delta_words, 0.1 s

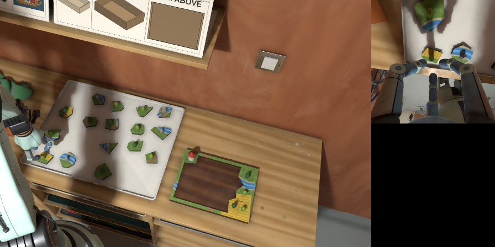R -490 1121 551, 0 100 0, 82 0 -58, 30, tips 0 -23 147, 21 11 146, -20 12 147. Base. Camera 1200, 4 85 52, 100 -4 0

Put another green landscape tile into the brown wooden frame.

R left 1 down 4t500500500i500500500m500500500 B500500500
